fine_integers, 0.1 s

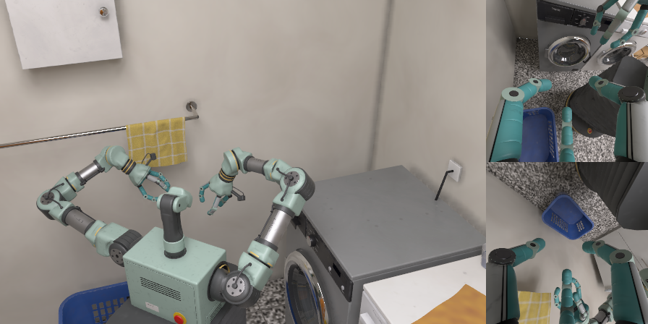R 387 100 962, -8 43 -90, -86 43 29, 63, tips 0 -47 147, 31 18 147, -31 18 147. L 379 310 970, 29 -71 -64, -40 -70 59, 63, tips 0 47 147, 31 -18 147, -31 -18 147. Camera -933 -770 2064, 76 42 -50, 47 -88 -2
38714,9969,96178,-14659,25249,6399,6289,0,-4654,14677,3094,1799,14691,-3125,1788,14691,37851,31023,96966,23065,-3474,5548,6328,0,4692,14702,3116,-1804,14701,-3114,-1806,14701

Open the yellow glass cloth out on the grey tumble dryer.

40335,12072,95207,-16826,22005,7458,5179,0,-3442,14678,2825,1660,14691,-2859,1667,14693,40009,30649,96905,20952,-2989,7266,5214,0,3465,14702,2850,-1683,14703,-2848,-1684,14702
